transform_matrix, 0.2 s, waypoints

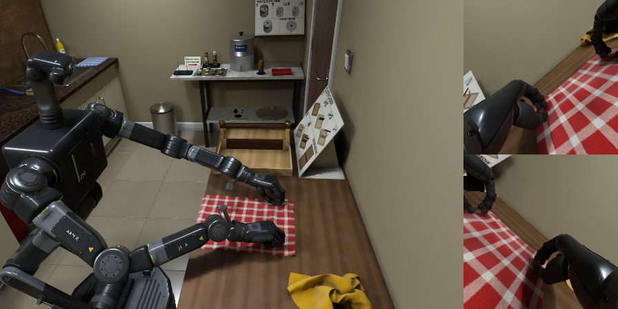R 740 -120 20, 48 11 -87, 84 20 50, 8, tips 15 36 124, 24 59 125, 6 59 125, -10 40 66, -21 39 60. L 749 84 20, 48 -11 -87, -85 20 -50, 9, tips 15 -36 124, 23 -60 126, 6 -59 125, -10 -40 66, -22 -39 60. Base. Camera 706 -853 833, -11 84 -54, 99 10 -4
right matrix: -0.227 0.845 0.485 0.740 0.974 0.197 0.113 -0.120 0.000 0.497 -0.867 0.020; gripper: 0.008; thumb: 0.015 0.036 0.124; index: 0.024 0.059 0.125; middle: 0.006 0.059 0.125; ring: -0.010 0.040 0.066; little: -0.021 0.039 0.060
left matrix: -0.227 -0.845 0.484 0.749 -0.974 0.197 -0.113 0.084 0.000 -0.497 -0.868 0.020; gripper: 0.009; thumb: 0.015 -0.036 0.124; index: 0.023 -0.060 0.126; middle: 0.006 -0.059 0.125; ring: -0.010 -0.040 0.066; little: -0.022 -0.039 0.060
base: 0.000 0.000 0.000

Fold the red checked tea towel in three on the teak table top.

right matrix: -0.226 0.843 0.489 0.750 0.974 0.194 0.115 -0.119 0.002 0.502 -0.865 0.018; gripper: 0.012; thumb: 0.015 0.032 0.125
left matrix: -0.226 -0.843 0.488 0.757 -0.974 0.193 -0.118 0.085 0.005 -0.502 -0.865 0.018; gripper: 0.014; thumb: 0.014 -0.031 0.125; index: 0.023 -0.059 0.125; middle: 0.006 -0.060 0.125; ring: -0.010 -0.040 0.065; little: -0.021 -0.039 0.060
